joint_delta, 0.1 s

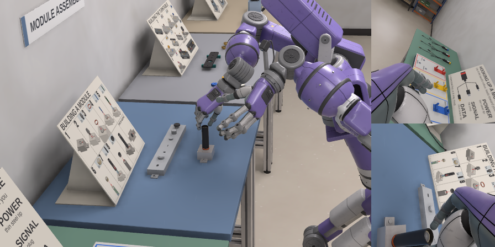R joints 142 27 -106 122 -122 68 -128, 494 5 119, 29 -27 -92, 69 72 1, 18, tips 16 24 124, 15 69 126, 7 45 66, -10 41 60. L joints 106 111 -32 132 -110 92 -33, 378 482 372, 90 2 -43, 14 -95 26, 96, tips 15 12 123, 21 -106 124, 4 -106 125, -13 -107 122. Torso joints 362. Base. Camera 203 1880 988, 17 -89 -41, -99 -17 -5

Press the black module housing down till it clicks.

R513500512497523505489499t500500500i500501500m499499507r500499504
